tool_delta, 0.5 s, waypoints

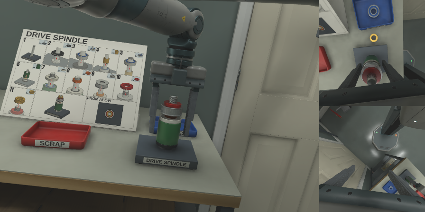R 472 -71 710, 0 100 0, -81 0 -59, 128. L 54 218 597, 0 100 -1, 100 0 5, 77. Base. Camera 1173, 3 26 97, 99 -13 0

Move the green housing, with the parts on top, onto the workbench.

R500501500 L500500500501500499470 B500500500
